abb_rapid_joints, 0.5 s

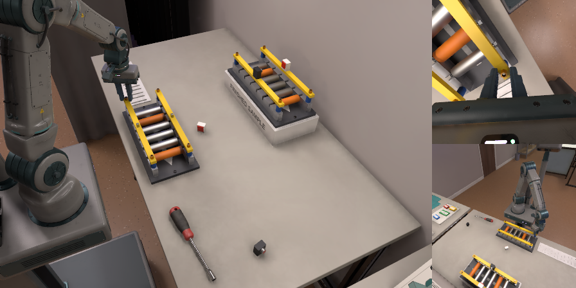R joints -38 15 10 120 -3 45 169, 342 295 94, 0 0 -100, -87 49 0, 19. Torso joints 478. Base. Camera 234 -697 843, 29 63 -72, 91 -41 1
MoveAbsJ [-37.8,14.7,9.6,120.2,-3.4,45.2,168.6], vmax, fine, tool0;
g_MoveTo 19.2;
Set_torso [478.4];
Set_base [0.0,0.0,0.0];

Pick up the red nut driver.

MoveAbsJ [-37.5,13.2,9.8,119.4,-3.2,47.7,167.7], vmax, fine, tool0;
